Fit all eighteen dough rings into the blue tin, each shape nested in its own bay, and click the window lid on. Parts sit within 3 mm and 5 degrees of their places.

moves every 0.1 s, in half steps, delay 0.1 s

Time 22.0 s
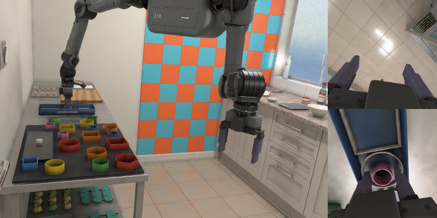C515 R372625668499600500467500594051e400486652 L561588454499600500421499561094e571550542

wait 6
R500500498
hold
hold
hold
R500490500
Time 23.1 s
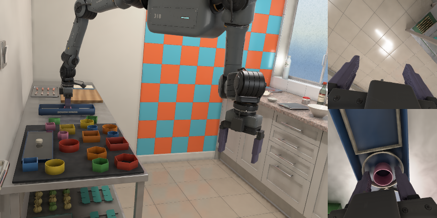C515 R372625668499600500467500594051e400485652 L561588454499600500421499561094e571550542

R500480500
R498466502
R499458496
R505460477500498500500
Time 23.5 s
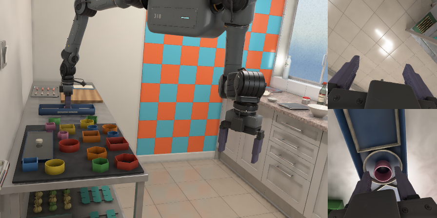C515 R372621668499600500467499594051e399481653 L561588454499600500421499561094e571550542

R513470452
R517480430500496500500
R522484417
R524488409500496500500
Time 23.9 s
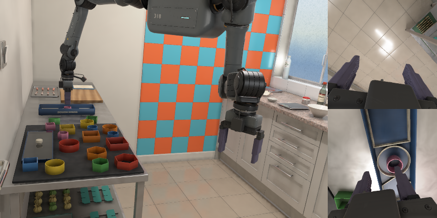C515 R375613658499600500465499594051e399472654 L561588454499600500421499561094e571550542

R522492407500496500500
R524494407500496498500
R525496405500494498500
R524496407500494500500
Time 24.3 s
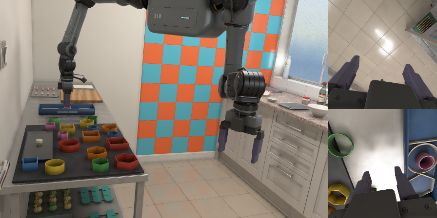C515 R380611638499600501462499593051e398470653 L561588454499600500421499561094e572550542

R524496407500496500500
R522496407500496500500
R522498409500496500500
R524500409500496500500
